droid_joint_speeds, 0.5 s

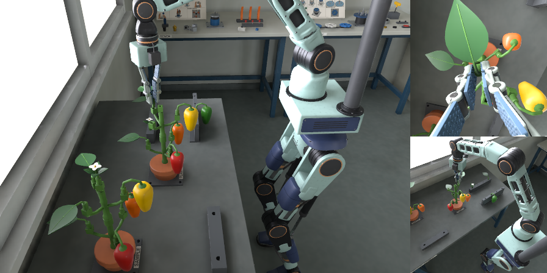R joints -19 34 -11 76 7 70 68, 588 122 300, 1 1 -100, -86 -50 -1, 11. Torso joints 410. Base. Camera 473 1094 821, -5 -82 -58, -100 6 0

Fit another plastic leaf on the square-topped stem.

[0.00, 0.03, 0.00, 0.06, 0.01, -0.08, -0.01, 1.00, 0.000, 0.000, 0.000, 0.000]
